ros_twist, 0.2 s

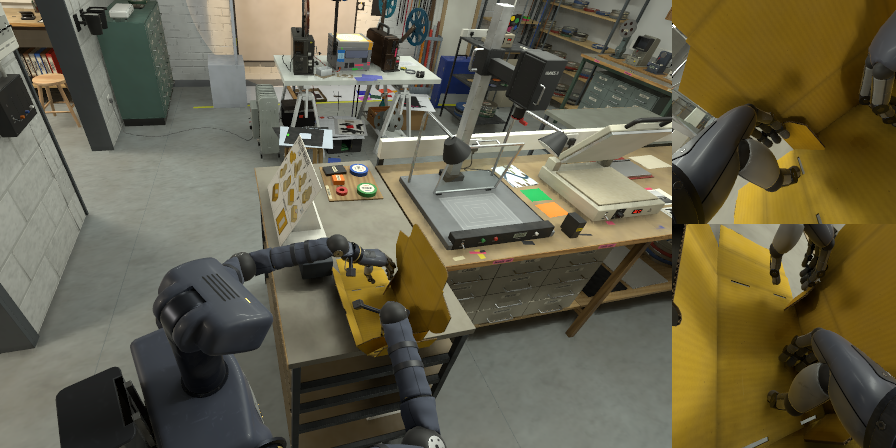R 599 70 878, 1 0 -100, 81 59 1, 45, tips 15 17 124, 21 76 125, 4 77 125, -12 76 122, -28 79 110. L 690 215 915, 30 -14 -94, -86 40 -33, 42, tips 15 -18 124, 21 -75 125, 4 -76 125, -12 -76 122, -27 -78 109. Base. Camera 12 -384 1860, 47 62 -63, 83 -56 8

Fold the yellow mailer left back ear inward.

right_twist: {linear: {x: 0.000, y: 0.000, z: 0.000}, angular: {x: 0.00, y: 0.00, z: 0.00}}
right_gripper: {position: 0.047}
right_thumb: {thumb_x: 0.000, thumb_y: 0.000, thumb_z: 0.000}
right_index: {index_x: 0.000, index_y: 0.000, index_z: 0.000}
right_middle: {middle_x: 0.000, middle_y: 0.000, middle_z: 0.000}
right_ring: {ring_x: 0.000, ring_y: 0.000, ring_z: 0.000}
right_little: {little_x: 0.000, little_y: 0.000, little_z: 0.000}
left_twist: {linear: {x: 0.030, y: -0.052, z: 0.000}, angular: {x: -0.07, y: -0.17, z: 0.00}}
left_gripper: {position: 0.043}
left_thumb: {thumb_x: 0.000, thumb_y: 0.000, thumb_z: 0.000}
left_index: {index_x: 0.000, index_y: 0.000, index_z: 0.000}
left_middle: {middle_x: 0.000, middle_y: 0.000, middle_z: 0.000}
left_ring: {ring_x: 0.000, ring_y: 0.000, ring_z: 0.000}
left_little: {little_x: 0.000, little_y: 0.000, little_z: 0.000}
cmd_vel: {linear: {x: 0.000, y: 0.000}, angular: {z: 0.00}}
